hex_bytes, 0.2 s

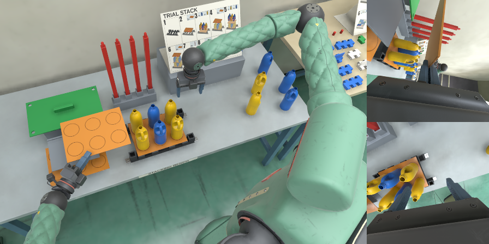R 70 1002 781, -1 100 0, 97 0 23, 90. L -327 1023 476, 41 0 91, 0 -100 0, 2. Base. Camera 1997, 4 85 53, 100 -4 0

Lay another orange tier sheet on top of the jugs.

824AC58377FF802A4A2DA65280EA37800800800FFA800800800
